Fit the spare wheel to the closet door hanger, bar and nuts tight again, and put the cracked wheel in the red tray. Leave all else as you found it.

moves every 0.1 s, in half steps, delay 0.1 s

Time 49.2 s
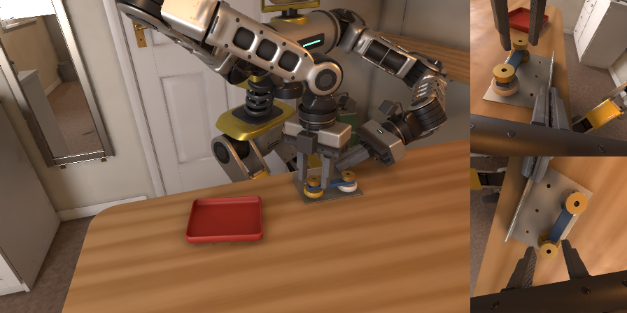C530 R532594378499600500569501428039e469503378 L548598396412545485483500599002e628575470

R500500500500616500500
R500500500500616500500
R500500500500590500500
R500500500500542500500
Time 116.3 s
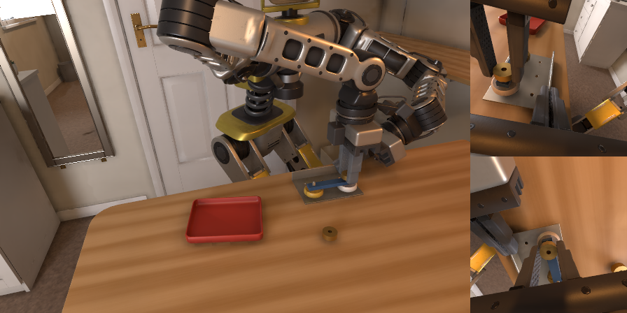C530 R550594381500600501519501402025e483512368 L548598396412545485483500599002e628575470

hold
R500498500
R500496500
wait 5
R500498500500500500515
R500498500500500500514
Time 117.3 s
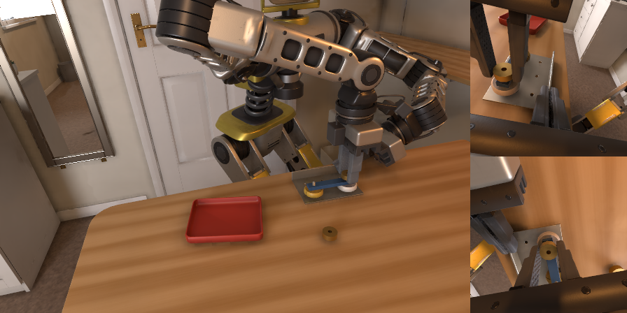C530 R549594381501600501521501402025e483512368 L548598396412545485484500599002e628575469

hold
hold
hold
hold
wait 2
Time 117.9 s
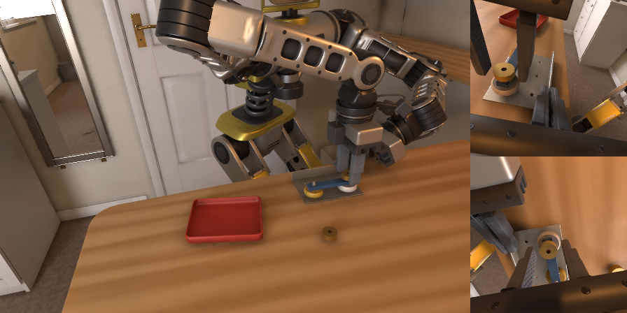C530 R549594381501600501521501402039e483512368 L548598396412545485483500599002e628575470

hold
R500502500500506500500
R500502500500512500500
R500502500500522500500
R500500502500536502500
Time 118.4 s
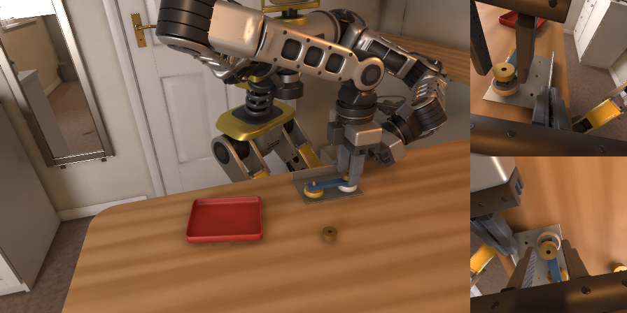C530 R550594381501600501514501401039e483512369 L548598396412545485483500599002e628575470

R500500502502562502500
R500500500500584500500e502490504
R500500498500594500500
R500500500500598502500
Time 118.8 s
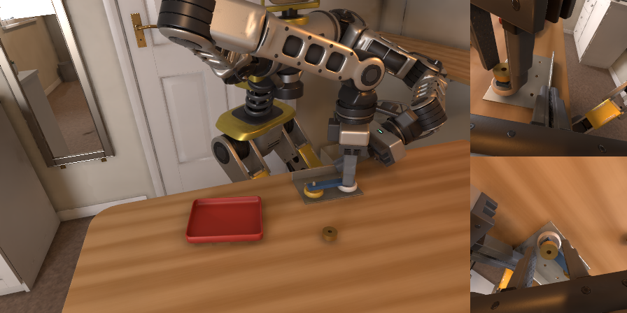C530 R549594381501600501463501407039e484510369 L548598396412545485483500599002e628575470

R502500500500598502500
R500500500500598500500e504488506
R500500500502598500500
R500500500502596500500
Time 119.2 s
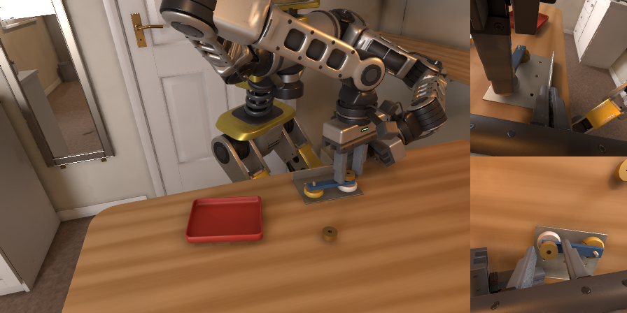C530 R550594381501600501409501458039e486506371 L548598396412545485483500599002e628575470

R500500500500596502500e502496502
R500500500500598502500e500504498
R500500500500598502500e502498502
R500498500500594500500e498502500
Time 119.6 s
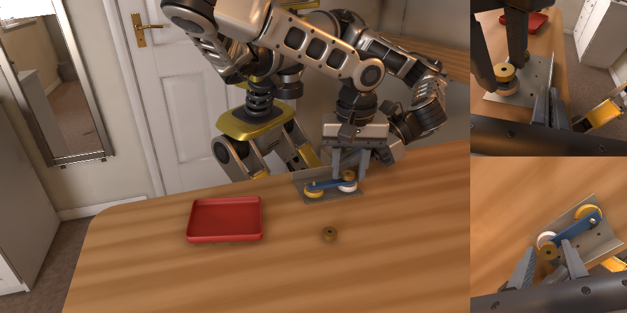C530 R550594381501600501405500531039e486505372 L548598397412545485483500599002e628575470

R500500500500576500500
R500500500502554500500
R500500500500530500500
hold
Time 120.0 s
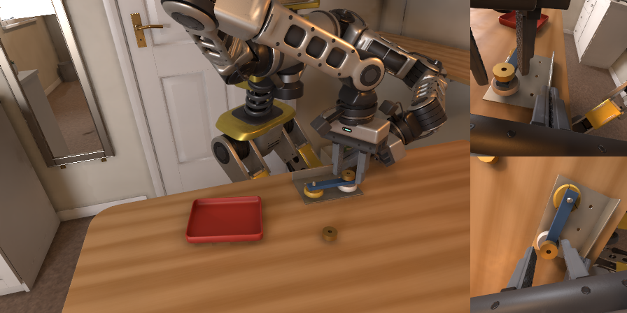C530 R550594381501600501432500574039e486504372 L548598397412545485483500599002e628575470

R500500500
hold
R500500500500500500496
R500500500
R500500500500500500496
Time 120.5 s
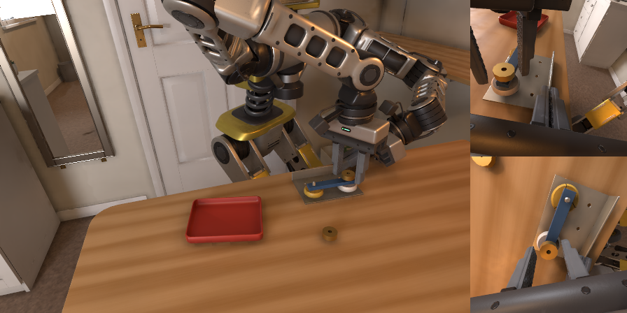C530 R550594381501600501434500575035e487504373 L548598397412545485483500599002e628575470

hold
R500500500500498500496
hold
R500500500500500500496
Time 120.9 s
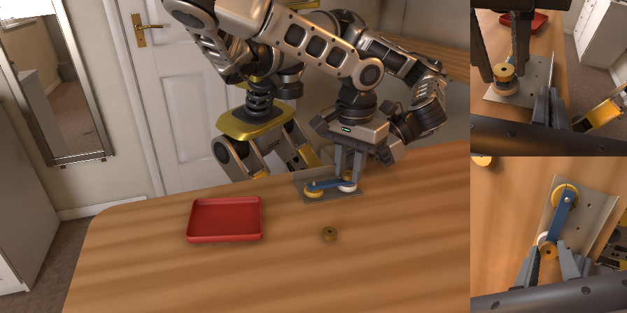C530 R550594381501600501433500575027e487504373 L548598397412545485483500599002e628575470

hold
R500500500500500500496
hold
R500500500500500500496
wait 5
R500500500500492500500
R500500500500474500500
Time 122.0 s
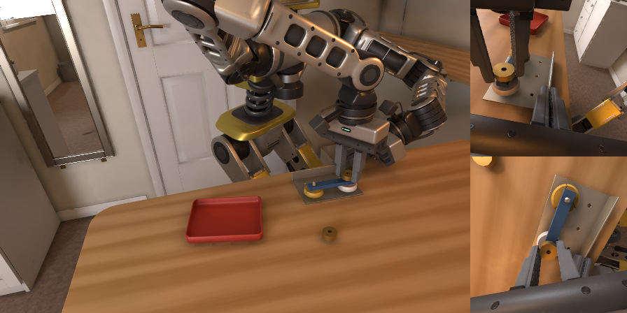C530 R550594381501600501433500574025e487504373 L548598396412545485483500599003e628575470

R500500500500462500500
R500500500500460500500
R500500500500460500500
R500500500500460500500
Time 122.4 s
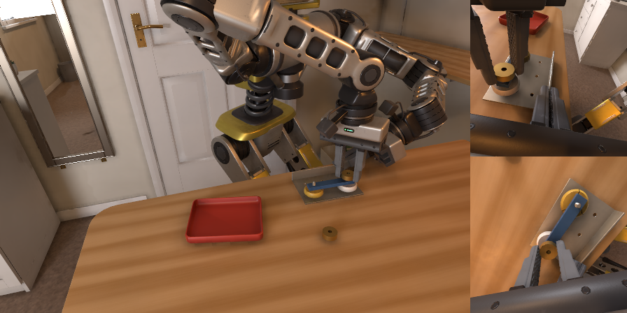C530 R549594381501600501417500556025e486505372 L548598396412545485483500599003e628575470

R500500500500460500500
R500500500500460500500
R500500500500460500500
R500500500500460500500
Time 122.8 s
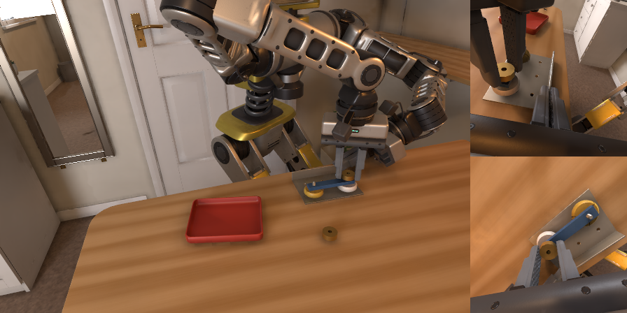C530 R549594381500600501403500524025e486506371 L548598397412545485483500599003e628575470

R500500500500460498500
R500500500500462498500
R500500500500462500500
R500500500500462500500
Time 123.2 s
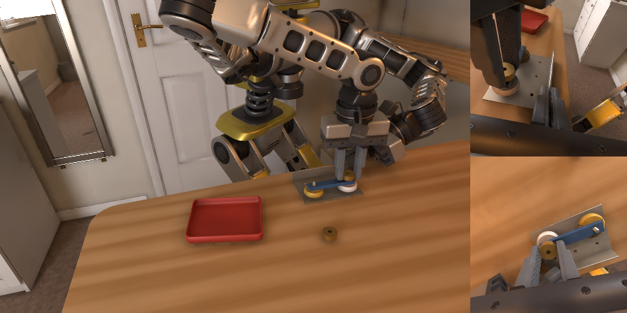C530 R549594381501600501400501498025e485507371 L548598396412545485483500599002e628575470

R500500500500476500500
hold
hold
R500500500500494500500
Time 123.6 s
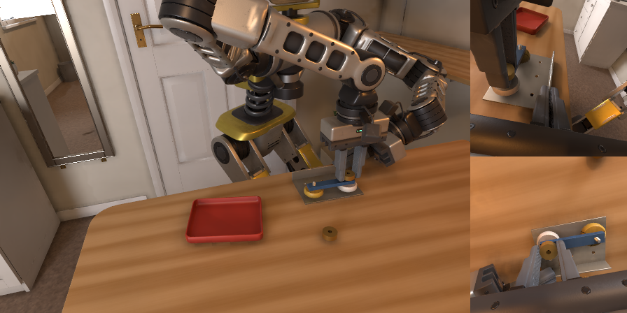C530 R549594381500600501402500479025e485508370 L548598396412545485483500599003e628575470

R500500500500454498500
R500500500500412498500
R500500500498394498500
R502500500500392498500
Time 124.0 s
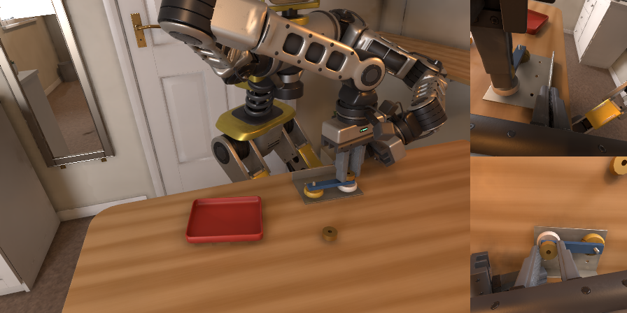C530 R549594381500600501415501447025e484509370 L548598396412545485483500599002e628575470

R502500500500392498500
R500500500500390498500
R500500500500390498500
R500500500500416498500
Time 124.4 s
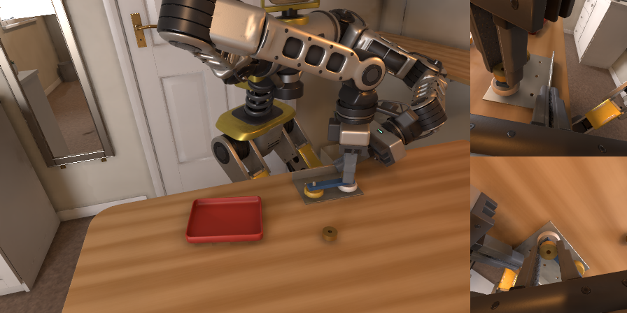C530 R550594381500600501482501402025e484512369 L548598396412545485483500599003e628575470

R500500500500460500500
R500500500500490500500
hold
hold
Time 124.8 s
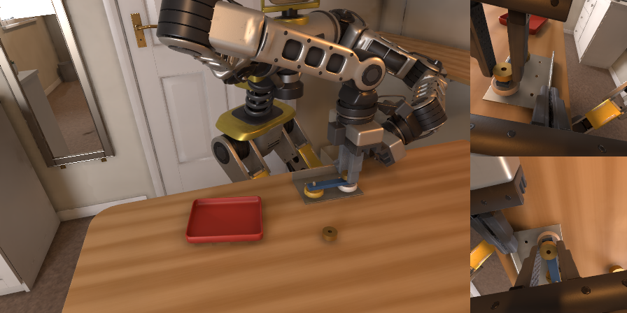C530 R550594381500600501521501402025e483513368 L548598396412545485483500599002e628575470

R500498500
R500496500
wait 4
R500498500
hold
hold
R500498500500500500514
hold
hold
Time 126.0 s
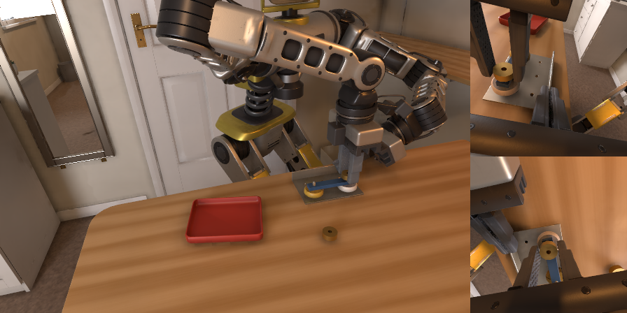C530 R550594381501600501520501402039e483512368 L548598396412545485483500599002e628575470

hold
hold
R500502500500506500500
R500502500500512500500
R500502500500522500500
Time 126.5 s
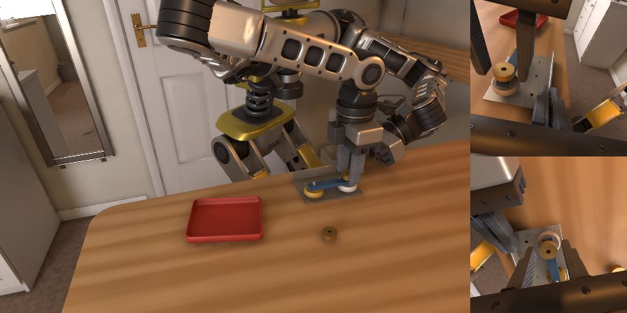C530 R550594381501600501519501402039e483512368 L548598396412545485483500599002e628575469

R500500500500536502500
R500500500500562502500
R500500500500584500500e502490504
R500500502500594500500
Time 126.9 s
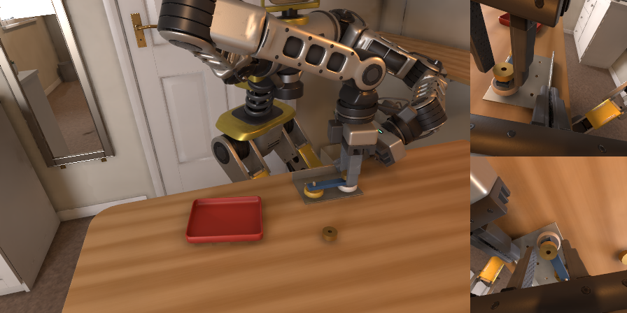C530 R550594381500600501488501401039e484511369 L548598396412545485483500599002e628575470

R500500500502598502500
R500500500502598502500e506488506
R500500500500596500500
R500500502500596502500
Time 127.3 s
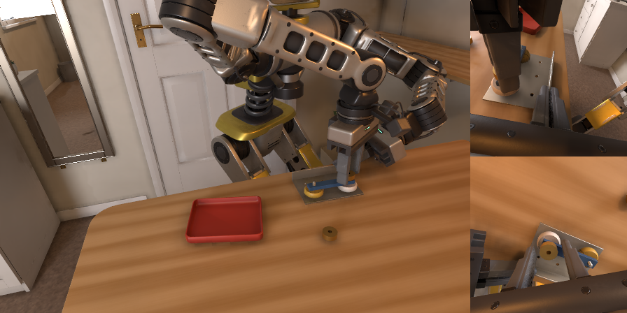C530 R550594381500600502425501434039e485508370 L548598396412545485483500599002e628575470

R500500500500598502500
R500500498500598502500e500500500
R500500500500596500500e496506496
R500500500500598500500e500498502
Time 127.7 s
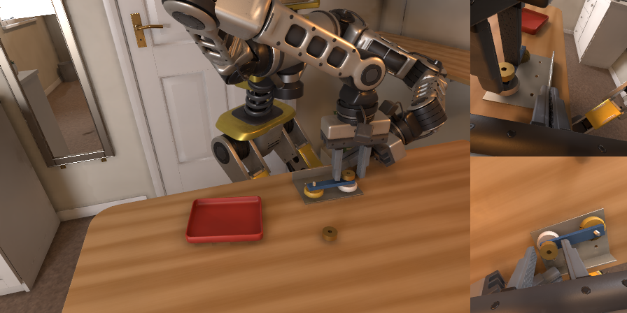C530 R550594381500600501400500503039e486505372 L548598397412545485483500599002e628575470

R500500502500594502500e500502500
R500500500500576502500
R500500498500554500500
R500500500500530500500
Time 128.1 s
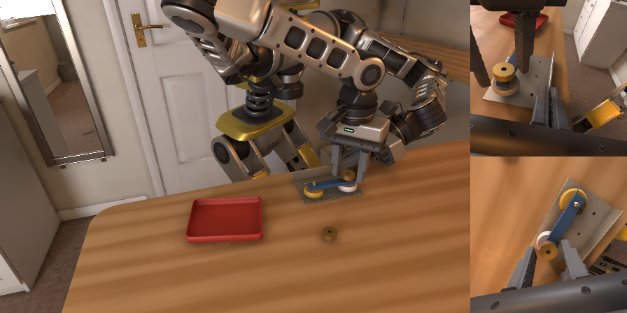C530 R549594381500600501424500565039e486505372 L548598396412545485483500599002e628575470

hold
hold
R500498500500498500496
hold
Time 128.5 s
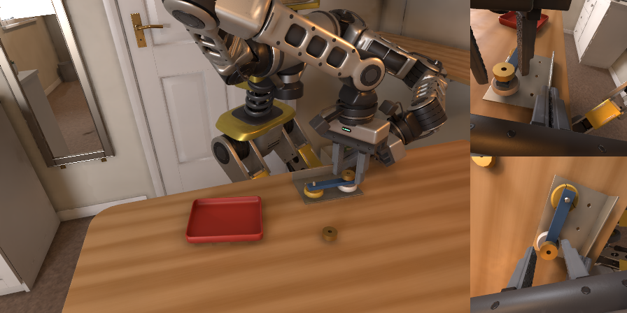C530 R549594381500600501434500575039e487504373 L548598396412545485483500599002e628575470

hold
R500500500500500500496
hold
R500502500500500500496
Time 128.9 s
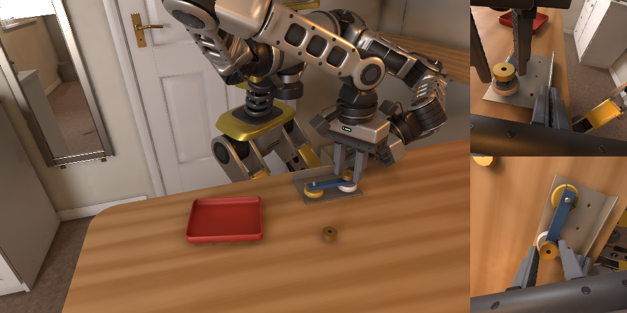C530 R550594381500600501433500574031e487504373 L548598396412545485483500599002e628575470

hold
R500500500500500500496
hold
R500498500500500500496
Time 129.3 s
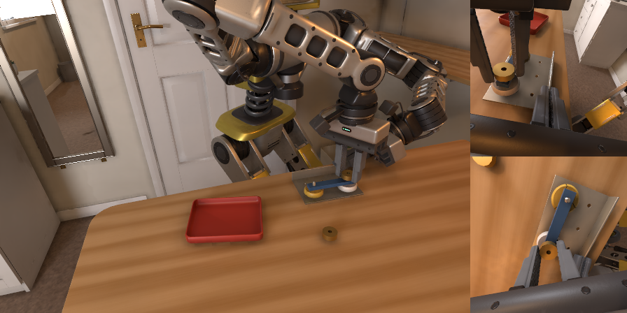C530 R549594381500600501433500574025e487504373 L548598396412545485483500599002e628575470

hold
R500498500500500500496
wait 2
R500500500500492500500
R500498500500474500500
R500498500500462500500
R500500500500460500500
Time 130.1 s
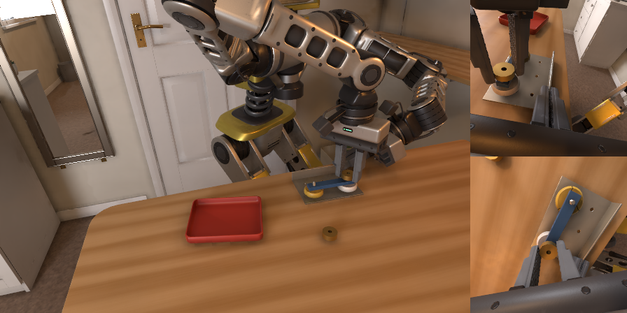C530 R549594381500600501424500565025e487504372 L548598396412545485483500599002e628575470

R500500500500460500500
R500498500500460498500
R500498500500460498500
R500500500500460500500
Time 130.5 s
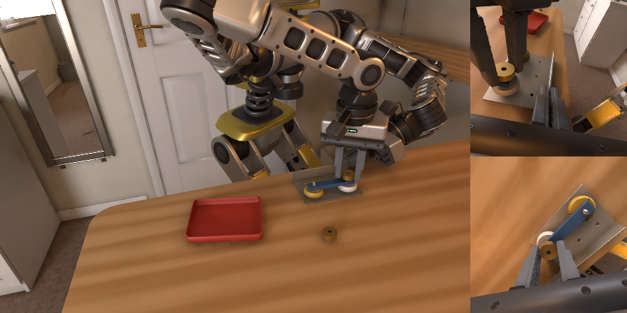C530 R549594381501600501408500539025e486506372 L548598396412545485483500599002e628575469

R500500500500460500500
R500498500500460500500
R500500500500460500500
R500498500500460498500
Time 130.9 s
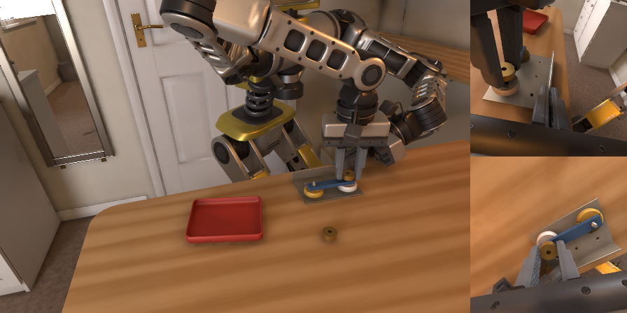C530 R549594381500600501400500509025e485507371 L548598396412545485483500599002e628575470

R500498500500460498500
R500500500500464500500
R500500500500478500500
hold
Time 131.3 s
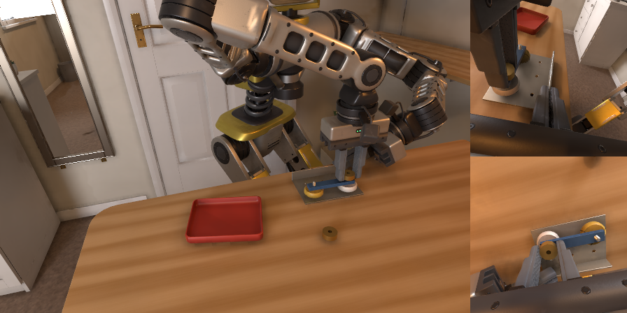C530 R549594381500600502402500481025e485508370 L548598396412545485483500599002e628575470

hold
R500500500500492500500
R500500500498454498500
R500500500498414498500
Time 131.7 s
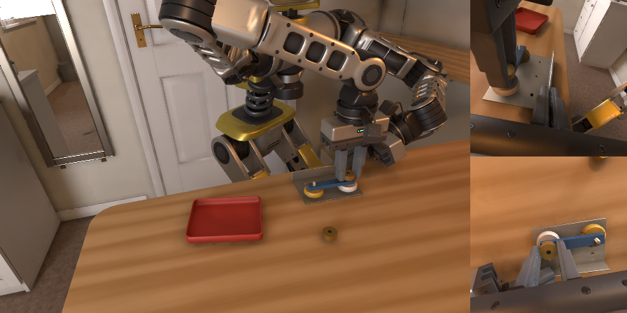C530 R549594381500600501404501472025e485508370 L548598396412545485483500599002e628575469

R500500500500394498500
R500500500500390498500
R500500500500392498500
R500500500500392498500
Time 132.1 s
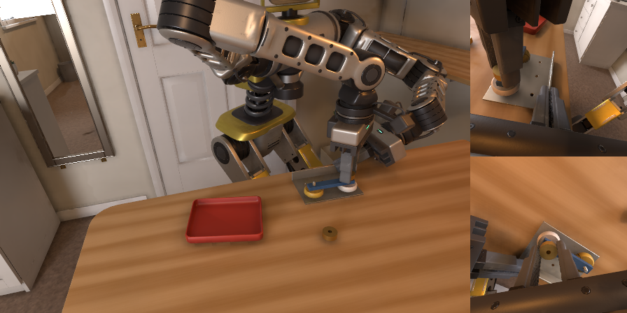C530 R550594381500600501453501412025e484511369 L548598396412545485483500599002e628575470

R500500500500390500500
R500500500500416500500
R500500500500460498500
hold
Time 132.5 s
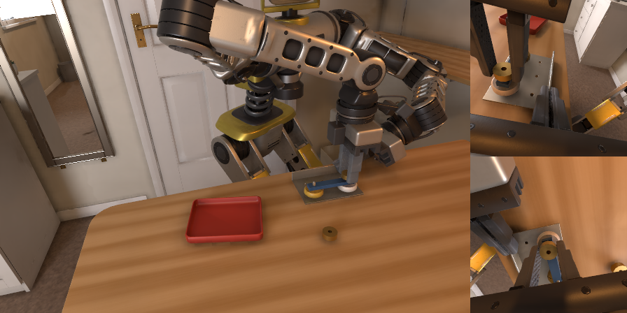C530 R550594381500600501519501402025e483512368 L548598396412545485483500599002e628575470

hold
R500498500
R500496500
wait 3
R500498500
hold
hold
R500498500500500500514
hold
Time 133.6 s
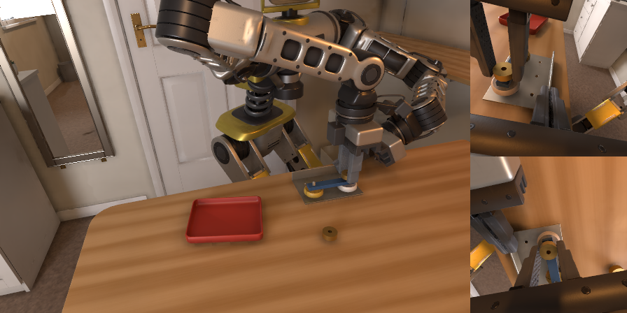C530 R549594381501600501521501402025e483513368 L548598396412545485484500599002e628575469

hold
hold
hold
R500502502500506500500
R500502502500512500500
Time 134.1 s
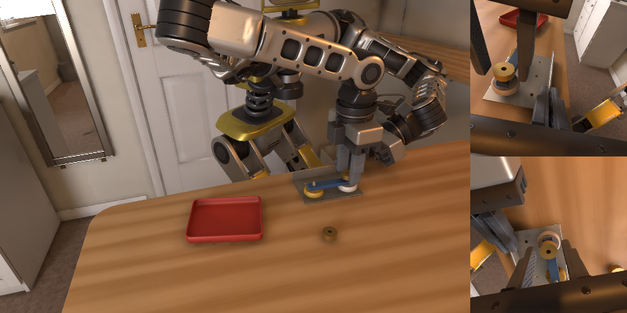C530 R549594381501600501521501402039e483513369 L548598396412545485483500599002e628575469

R500502502500522500500
R500500500500536500500
R500500500500562502500
R500500500502584502500e504490504
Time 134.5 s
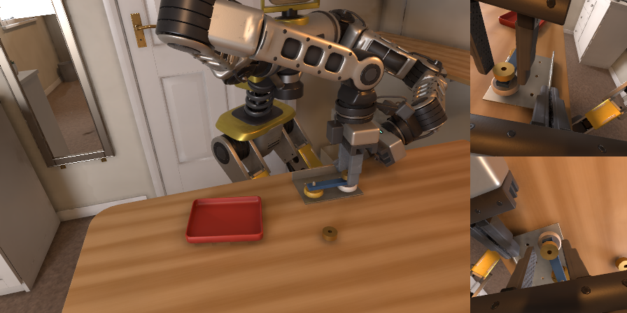C530 R550594381501600501503501400039e483512369 L548598396412545485483500599003e628575469

R500500500502594500500
R498500500500598500500
R500500500500598502500e508484506
R500500500500598502500
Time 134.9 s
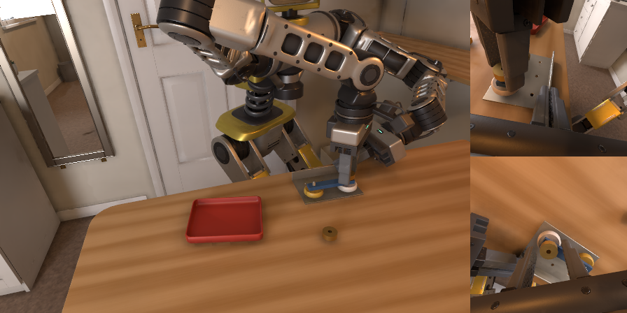C530 R549594381501600501438501421039e484508370 L548598396412545485483500599002e628575470

R500500500502598502500
R500500502502596500500e506484510
R500500500500596500500e498502500
R500500500500598502500e498504498
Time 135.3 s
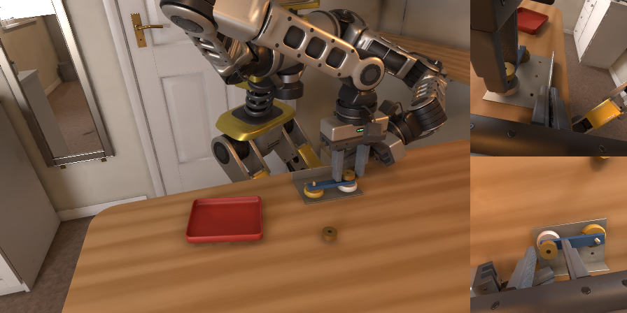C530 R549594381501600501401501484039e486505372 L548598396412545485483500599002e628575469

R500500500500598502500e502496502
R500500500500594502500e500502498
R500500500500576500500
R500500500500554500500
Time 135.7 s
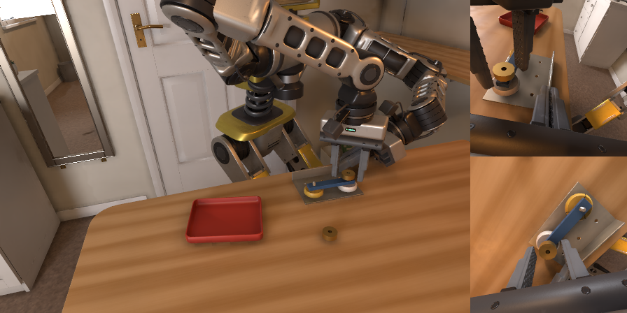C530 R549594381500600501416500555039e486505372 L548598397412545485483500599002e628575469

R500500500500530500500
hold
hold
hold
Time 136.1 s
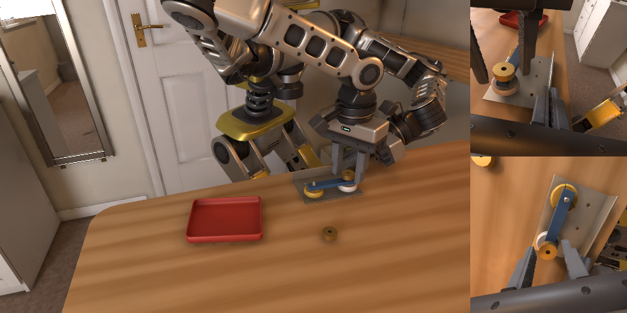C530 R549594381501600501434500575039e486504373 L548598397412545485483500599002e628575470

R500500500500500500496
hold
R500500500500500500496
hold
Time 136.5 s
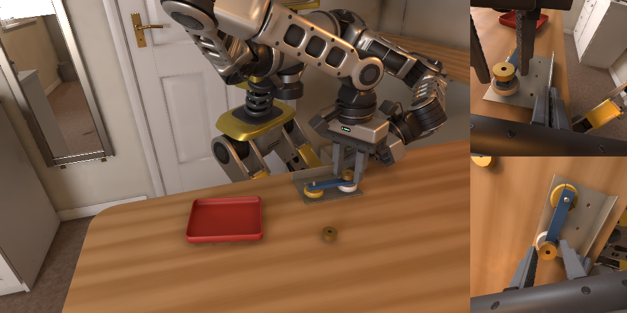C530 R549594381501600501434500575031e486504373 L548598397412545485483500599002e628575470

R500500500500498500496
hold
R500500500502500500496
hold
